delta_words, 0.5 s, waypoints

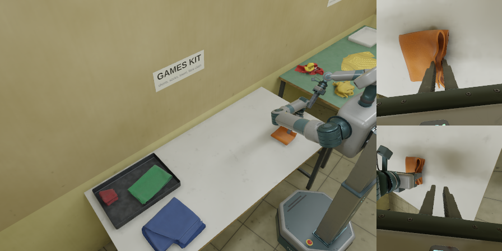R 863 1479 1680, -47 81 -36, 63 59 50, 20. L 694 1597 1525, -27 93 -25, 68 37 63, 17. Base. Camera 1625, -4 70 72, 100 6 0

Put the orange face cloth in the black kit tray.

R right 0 L left 9 up 33 near 9 tipaway 0 close 5 B500501500
